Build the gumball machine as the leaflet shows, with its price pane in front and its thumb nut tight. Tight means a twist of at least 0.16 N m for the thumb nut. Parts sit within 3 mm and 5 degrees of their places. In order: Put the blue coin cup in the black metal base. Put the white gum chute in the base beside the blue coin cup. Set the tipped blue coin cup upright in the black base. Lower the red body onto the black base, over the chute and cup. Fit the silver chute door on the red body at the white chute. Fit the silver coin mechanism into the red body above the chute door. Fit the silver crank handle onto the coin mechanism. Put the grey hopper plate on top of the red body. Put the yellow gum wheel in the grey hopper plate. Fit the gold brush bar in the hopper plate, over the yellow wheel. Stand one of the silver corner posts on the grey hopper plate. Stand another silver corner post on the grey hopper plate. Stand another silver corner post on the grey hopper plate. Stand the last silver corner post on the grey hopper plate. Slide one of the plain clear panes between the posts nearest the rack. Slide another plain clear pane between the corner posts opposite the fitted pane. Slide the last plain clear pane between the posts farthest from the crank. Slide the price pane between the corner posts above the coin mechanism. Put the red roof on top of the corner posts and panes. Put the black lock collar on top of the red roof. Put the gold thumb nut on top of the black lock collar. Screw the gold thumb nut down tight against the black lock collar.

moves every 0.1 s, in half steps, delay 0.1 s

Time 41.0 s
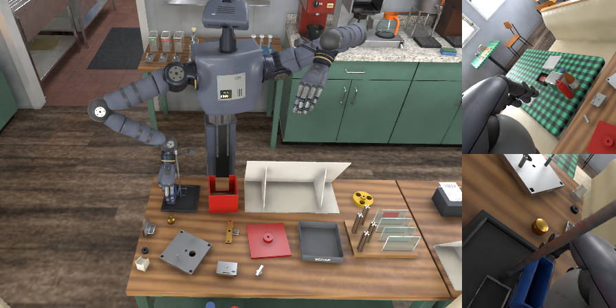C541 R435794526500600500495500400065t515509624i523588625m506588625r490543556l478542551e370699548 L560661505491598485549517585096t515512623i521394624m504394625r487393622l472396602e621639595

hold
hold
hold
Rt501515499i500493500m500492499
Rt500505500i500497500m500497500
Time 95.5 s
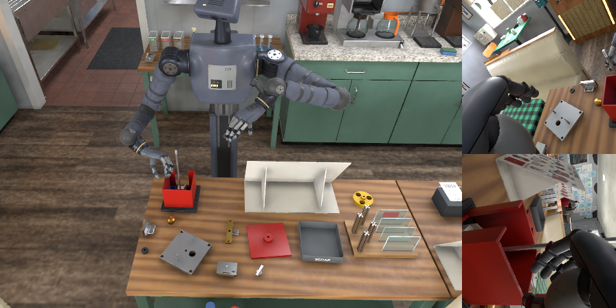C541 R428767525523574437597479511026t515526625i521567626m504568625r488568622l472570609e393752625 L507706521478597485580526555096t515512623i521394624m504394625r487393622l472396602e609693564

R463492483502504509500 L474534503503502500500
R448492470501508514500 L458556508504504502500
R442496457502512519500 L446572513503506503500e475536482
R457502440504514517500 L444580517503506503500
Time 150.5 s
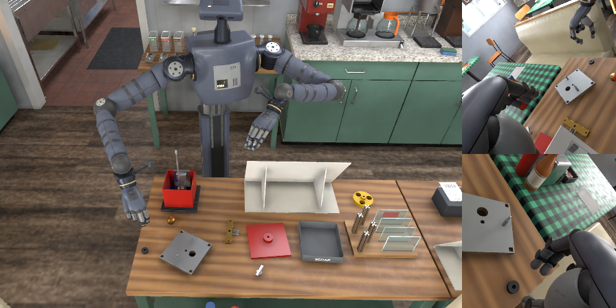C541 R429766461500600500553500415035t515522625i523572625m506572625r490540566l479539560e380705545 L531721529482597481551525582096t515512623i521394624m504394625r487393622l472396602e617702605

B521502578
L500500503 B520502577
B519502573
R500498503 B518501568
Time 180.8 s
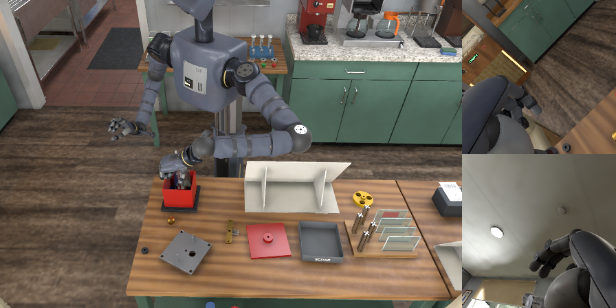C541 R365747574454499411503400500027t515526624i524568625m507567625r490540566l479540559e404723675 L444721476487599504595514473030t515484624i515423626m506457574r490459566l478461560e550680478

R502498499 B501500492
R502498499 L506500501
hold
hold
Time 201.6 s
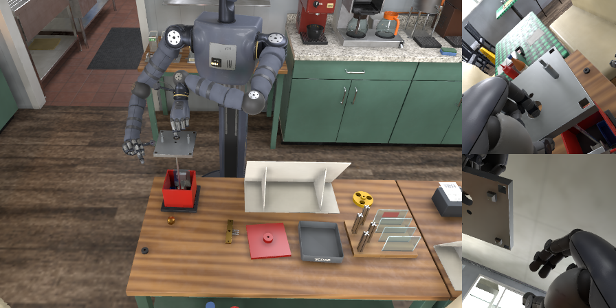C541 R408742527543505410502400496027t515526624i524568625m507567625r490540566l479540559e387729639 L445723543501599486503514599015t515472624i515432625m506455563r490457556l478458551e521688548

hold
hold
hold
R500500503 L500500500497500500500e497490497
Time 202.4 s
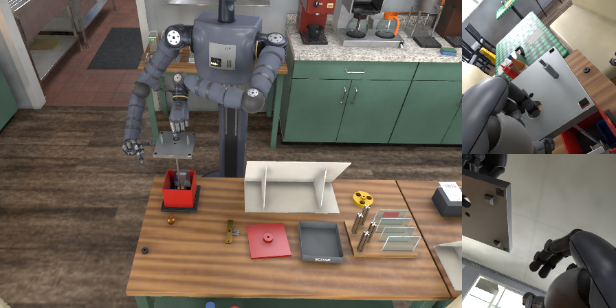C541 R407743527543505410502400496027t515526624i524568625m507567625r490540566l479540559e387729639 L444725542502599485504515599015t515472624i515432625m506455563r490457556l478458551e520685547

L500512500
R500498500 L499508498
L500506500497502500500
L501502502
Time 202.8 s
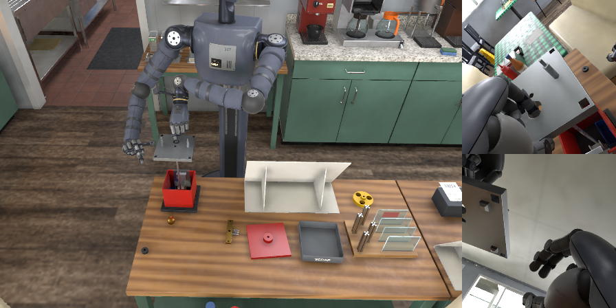C541 R407743527543505410502400496027t515526624i524568625m507567625r490540566l479540559e387730639 L444728542502599484505515599015t515472624i515432625m506455563r490457556l478458551e521686547

hold
hold
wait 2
L500500500
L499502498
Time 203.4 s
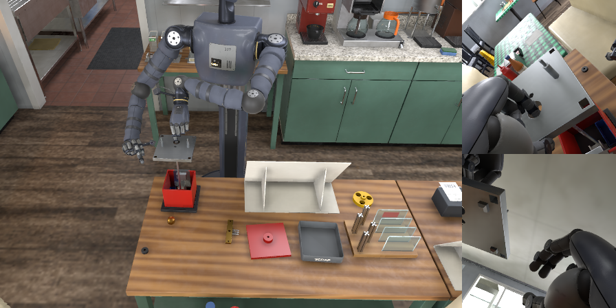C541 R407743527543505410502400496027t515526624i524568625m507567625r490540566l479540559e387730639 L444728542502599484505516599015t515472624i515432625m506455563r490457556l478458551e521686547

L500504500500500500500
L501504502
L501502502
L501500502
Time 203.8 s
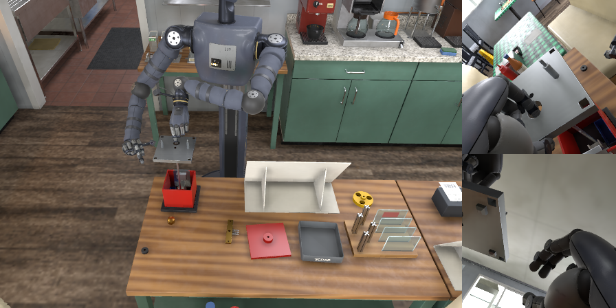C541 R407743527543505410502400496027t515526624i524568625m507567625r490540566l479540559e387730639 L444729542502599485505515599015t515472624i515432625m506455563r490457556l478458551e521687547

L500500500
L500502500
hold
hold
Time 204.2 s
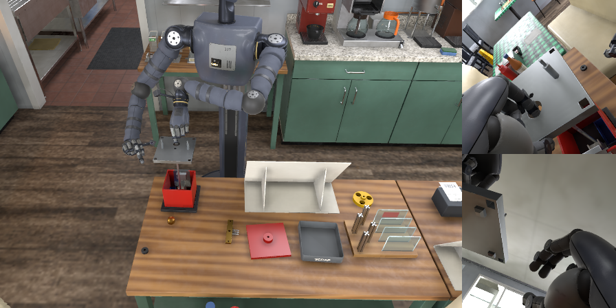C541 R407743527543505410502400496027t515526624i524568625m507567625r490540566l479540559e387730639 L444730542502599485505515599015t515472624i515432625m506455563r490457556l478458551e521687547

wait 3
L501496502
hold
hold
L501500502t503465485i507538481
L501504502
L501508502
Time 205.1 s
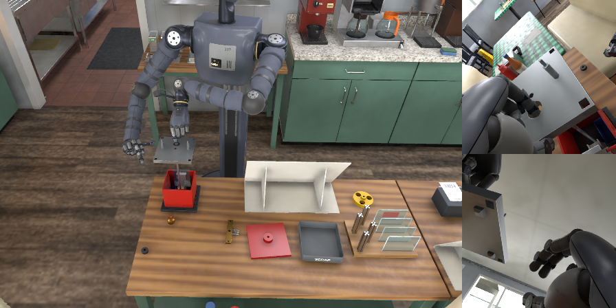C541 R407743527543505410502400496027t515526624i524568625m507567625r490540566l479540559e387730639 L444731542502599485505515599014t515472624i515432625m506455563r490457556l478458551e521688547

L500510500
L500512500e501500502
L500514500
L500514500
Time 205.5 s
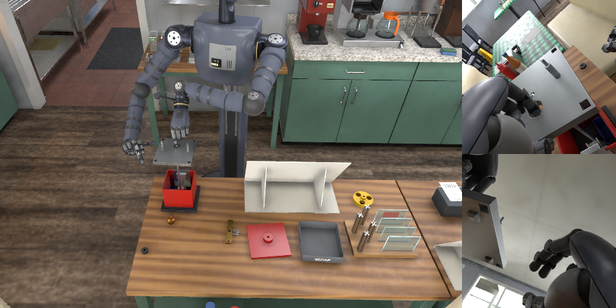C541 R407742527543505410502400496027t515526624i524568625m507567625r490540566l479540559e387729639 L445733542502599485505515599014t514472624i516432625m506455563r490457556l478458551e521689548

L500512500
L500512500498500501500
L500514500
L498514501
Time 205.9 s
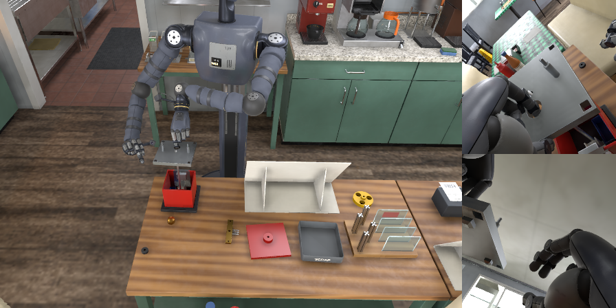C541 R408742527543505410502400496027t515526624i524568625m507567625r490540566l479540559e387729639 L445736542501599484504516599015t514473624i516433625m506455563r490457556l478458551e522690548

L498512501
Lt505464485i506536483
hold
hold
L503506503
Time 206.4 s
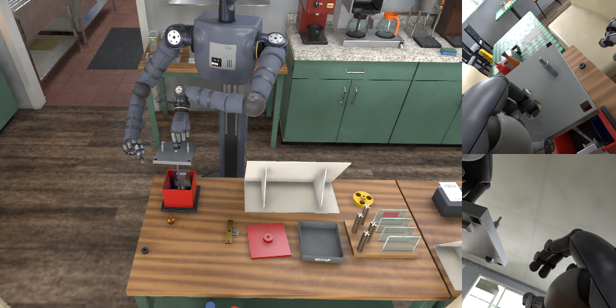C541 R408742527543505410502400496027t515526624i524568625m507567625r490540566l479540559e387729639 L444737541501599483504517599015t514474624i515433624m506455563r490457556l478458551e521690548

L503502503
L501498504
L499492506
L499488506
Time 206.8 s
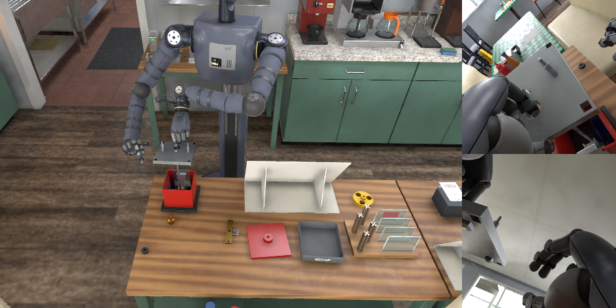C541 R407743527543505410502400496027t515526624i524568625m507567625r490540566l479540559e387729639 L444736542501599484505516599015t514473624i515433625m506455563r490457556l478458551e521690548

L501482504
L501484504
L501488504
hold
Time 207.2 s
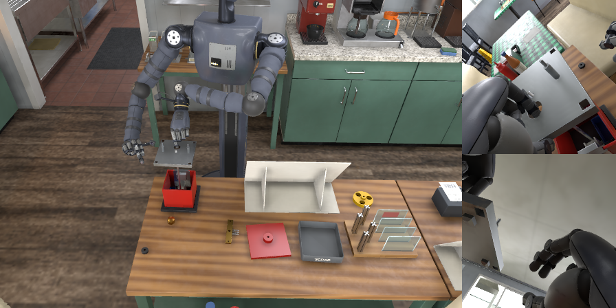C541 R407743527543505410502400496027t515526624i524568625m507567625r490540566l479540559e387729639 L444734542501599485504515599015t514473624i515432625m506455563r490457556l478458551e521690548

hold
hold
L501496502496500498500
hold
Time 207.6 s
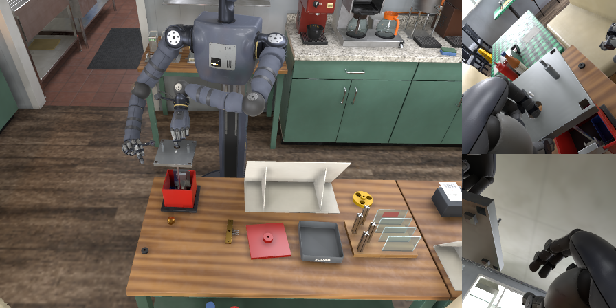C541 R407743527543505410502400495027t515526624i524568625m507567625r490540566l479540559e387729639 L444734542502599484505515599015t515473624i515432625m506455563r490457556l478458551e521689548

L501496502
L500500500
L500502500
L501502502
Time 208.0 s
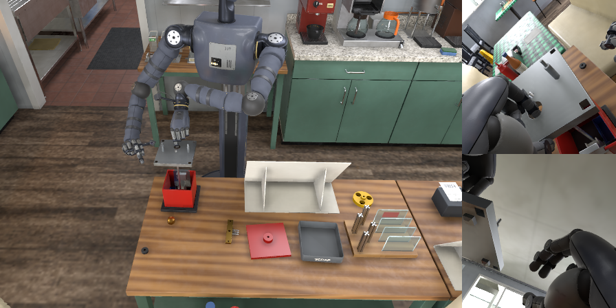C541 R407743527543505410502400496027t515526624i524568625m507567625r490540566l479540559e387729639 L444735542502599484505516599015t515473624i515432625m506455563r490457556l478458551e521689548

L501500502
hold
hold
L501498502
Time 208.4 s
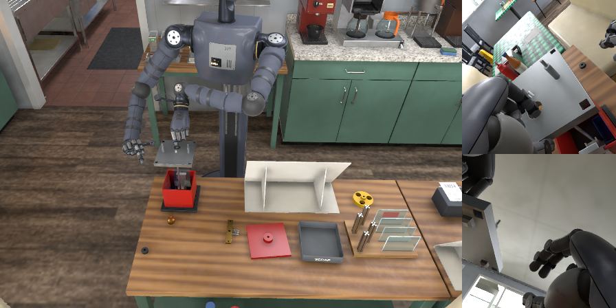C541 R407743527543505410502400496027t515526624i524568625m507567625r490540566l479540559e387729639 L444735542502599484505516599015t515473624i515432625m506455563r490457556l478458551e521690548

L501500502
L502502499e499496498
L502504499
L500502500
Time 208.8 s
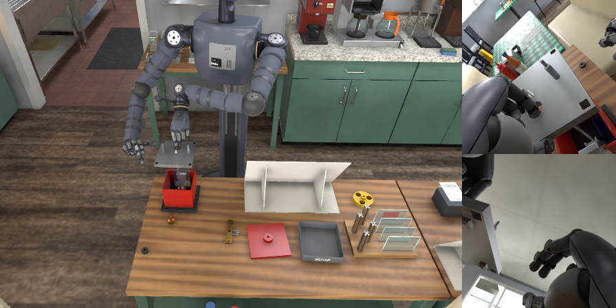C541 R408743527543505410502400496027t515526624i524568625m507567625r490540566l479540559e387729639 L445736542502599484505516599015t515473624i515432625m506455563r490457556l478458551e521690548

L501502502497500500500
L501502502
hold
hold
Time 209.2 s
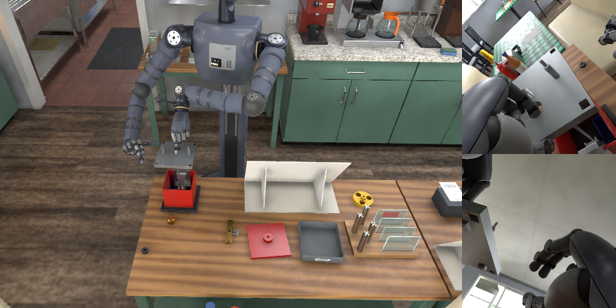C541 R407743527543505410502400496027t515526624i524568625m507567625r490540566l479540559e387729639 L445737542502599483505517599015t515473624i515432625m506455563r490457556l478458551e521690548

L502498499
hold
L501498502
R501500502
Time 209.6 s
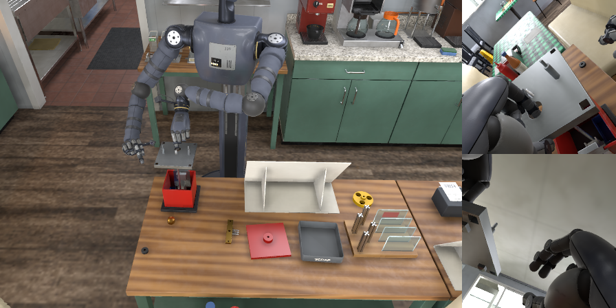C541 R407743527543505410502400496027t515526624i524568625m507567625r490540566l479540559e387729639 L445737542502599483505517599015t514473624i515432625m506455563r490457556l478458551e521690548

R500504503503500500500 L500502503498498501500
R499508506503498500500 L500508503
R498514510503496503500 L500514503
R495518509503496503500 L500516503500498500500
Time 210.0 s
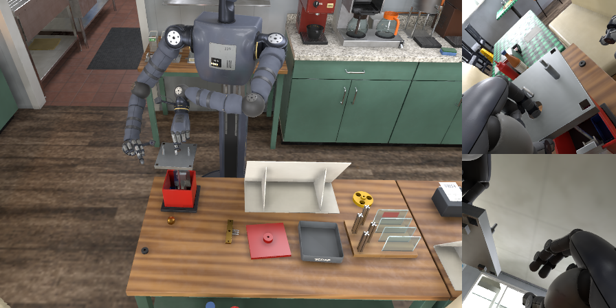C541 R407745528544507411503400494027t515526624i524568625m507567625r490540566l479540559e386729639 L444739542502599483504517599015t515473624i515432625m506455563r490457556l478458551e521692549

R493518511504496502500 L500520500
R496520511505496503500 L500522500498500501500
R497522512505496503500 L501524502
R497524512504496502500 L501524502e500506503
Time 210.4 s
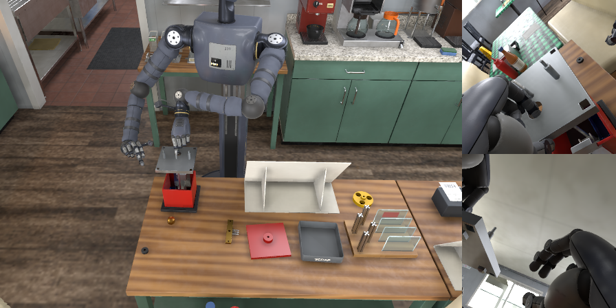C541 R406749531547511412506401490027t515526624i524568625m507567625r490540566l479540559e386728639 L444745542502599484503516599015t515473624i515432625m506455563r490457556l478458551e521695550

R496522511504496502500 L500522500
R496520508504496502500 L499520498
R498516507504496502500 L500516500
R499512506 L500510500
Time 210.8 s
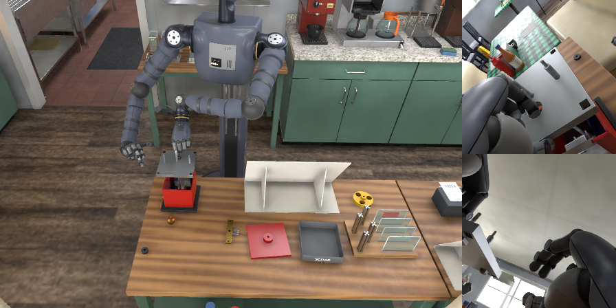C541 R405754533549514414507401487027t515526624i524568625m507567625r490540566l479540559e386728639 L444750542502599484503516599015t515473624i515432625m506455563r490457556l478458551e521696551

R501504504501500502500
hold
hold
R500500500
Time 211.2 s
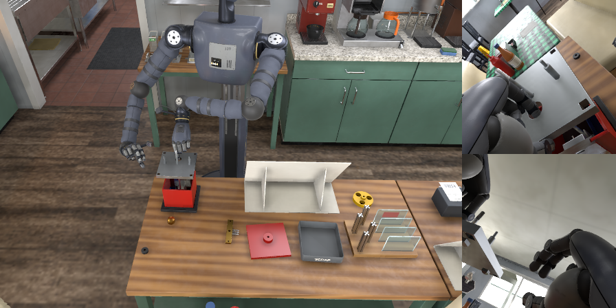C541 R405755533549515414508401487027t515526624i524568625m507567625r490540566l479540559e386728639 L444751542502599484503516599015t515473624i515432625m506455563r490457556l478458551e521697551

hold
L500498500
R500502503500498500500 L501504502
R498508504501498502500 L501510502
R495516507503498503500 L501518502
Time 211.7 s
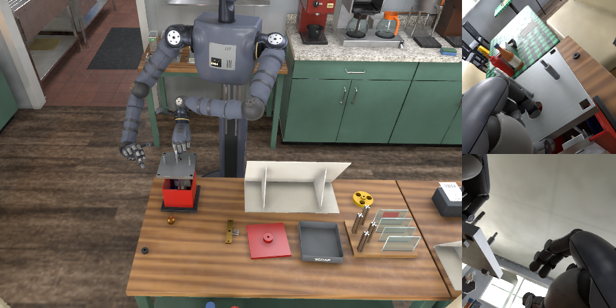C541 R405756533550516415508401487027t515526624i524568625m507567625r490540566l479540559e386728639 L444752542502599484503516599015t515473624i515432625m506455563r490457556l478458551e521697551

R495520509504496502500 L501524502
R496520508504496502500 L501526502
R495520507505496503500 L500526500e506530513
R493520508505496503500 L500528500
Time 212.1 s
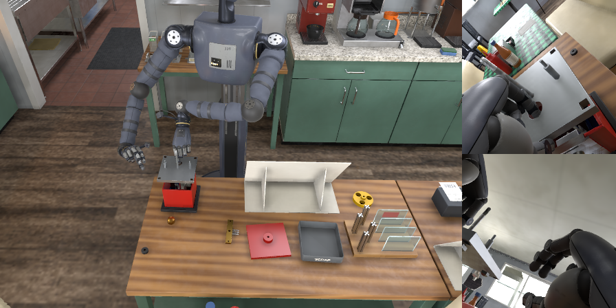C541 R404761535552519417511402484027t515526624i524568625m507567625r490540566l479540559e386728637 L444758542502599484503516599015t515473624i515432625m506455563r490457556l478458551e521702553

R493520511504496502500 L501530502
R494522512504496502500 L500528500498502501500e503526513
R494522512505496503500 L498528501e508536519
R496516508503496503500 L501524502
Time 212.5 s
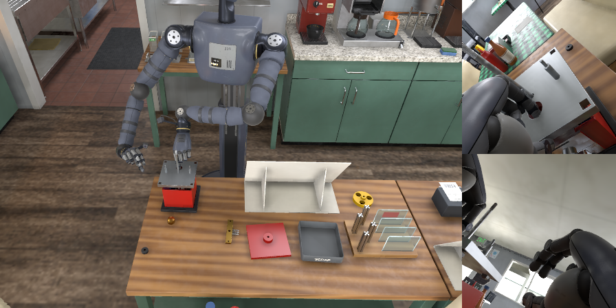C541 R402766538554523419513403481027t515526624i524568625m507567625r490540566l479540559e386728636 L444765542501599484504516599015t515473624i515432625m506455563r490457556l478458551e522708556

R498512507501498502500 L501516502e503522513
L501506502
L501500502
L500496503497500500500
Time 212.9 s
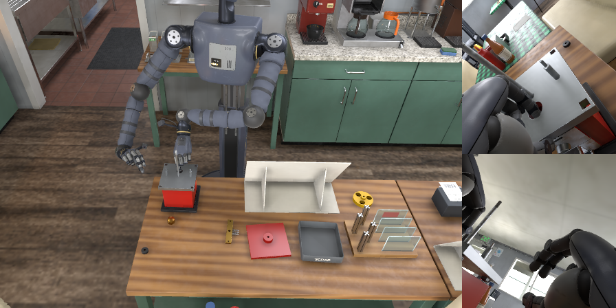C541 R402767538555524420514403480027t515526624i524568625m507567625r490540566l479540559e387729635 L444768542501599484504516599015t515473624i515432625m506455563r490457556l478458551e523711558

hold
hold
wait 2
R503498500
hold
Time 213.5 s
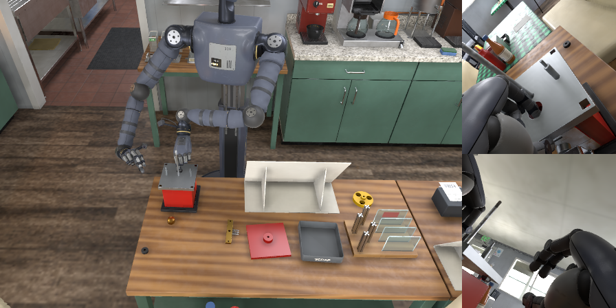C541 R402767538555524420514403480027t515526624i524568625m507567625r490540566l479540559e387728635 L444768542502599484504516599015t515473624i515432625m506455563r490457556l478458551e523711558

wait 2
L502500499
L503502500
L503504500
L501504502
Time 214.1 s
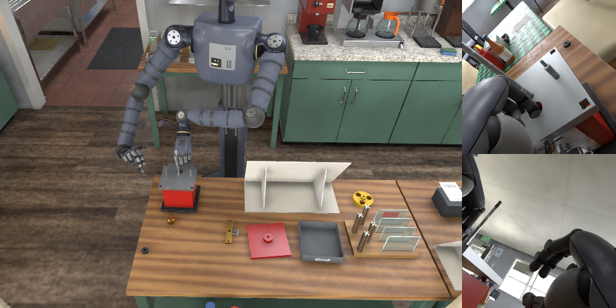C541 R402767538555524420514403480027t515526624i524568625m507567625r490540566l479540559e387728635 L444768542502599484504516599015t515473624i515432625m506455563r490457556l478458551e523712558

L501506502
L500506503
L500504500
L500504500e502512509
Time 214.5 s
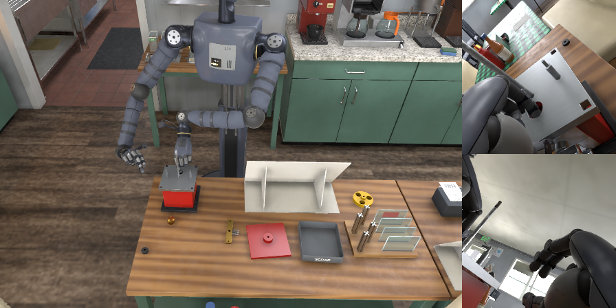C541 R402767538555524420514403480027t515526624i524568625m507567625r490540566l479540559e387728635 L444770542501599484504516599015t515473624i515432625m506455563r490457556l478458551e523712559

hold
L503502500497500500500e503514510
hold
hold
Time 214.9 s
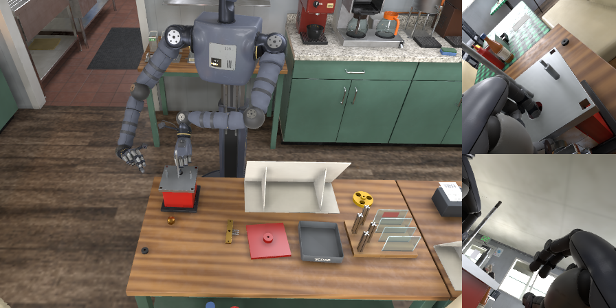C541 R402767538555524420514403480027t515526624i524568625m507567625r490540566l479540559e387728635 L444771542502599483504517599015t515473624i515432625m506455563r490457556l478458551e524715561

hold
L501502502500500500500t503472490i506529488
Lt501490498i502511498
Lt500501500i500499500
Lt500502500i500498500
Lt500503500i500497500
